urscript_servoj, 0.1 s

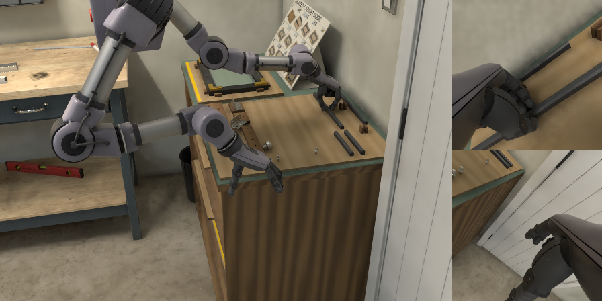R joints -42 14 136 0 -58 8, 257 -318 93, -1 -10 -100, 100 5 -2, 96, tips 15 -12 123, 26 105 124, 5 106 125, -16 106 122, -40 102 103. L joints 32 -6 52 -8 -47 5, 657 209 29, 0 0 -100, -100 1 0, 15, tips 15 -31 124, 22 -61 126, 5 -61 126, -11 -40 66, -27 -38 60. Torso joints 598. Base. Camera 16 -1375 843, 14 85 -51, 98 -18 -4
servoj([-0.7346, 0.2478, 2.3746, 0.0014, -1.0109, 0.1453]) # right
rq_move(0) # right
set_thumb([0.015, -0.012, 0.123]) # right
set_index([0.026, 0.105, 0.124]) # right
set_middle([0.005, 0.106, 0.125]) # right
set_ring([-0.016, 0.106, 0.122]) # right
set_little([-0.040, 0.102, 0.103]) # right
servoj([0.5506, -0.1086, 0.9062, -0.1409, -0.8140, 0.0822]) # left
rq_move(215) # left
set_thumb([0.015, -0.031, 0.124]) # left
set_index([0.022, -0.061, 0.126]) # left
set_middle([0.005, -0.061, 0.126]) # left
set_ring([-0.011, -0.040, 0.066]) # left
set_little([-0.027, -0.038, 0.060]) # left
set_torso([0.598])
set_base([0.000, 0.000, 0.0000])

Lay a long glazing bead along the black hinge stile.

servoj([0.5530, -0.1086, 0.8874, -0.1444, -0.7956, 0.0868]) # left
rq_move(237) # left
set_thumb([0.015, -0.034, 0.125]) # left
set_index([0.021, -0.055, 0.126]) # left
set_middle([0.005, -0.055, 0.126]) # left
set_little([-0.027, -0.038, 0.059]) # left
set_base([0.000, 0.000, -0.0002])
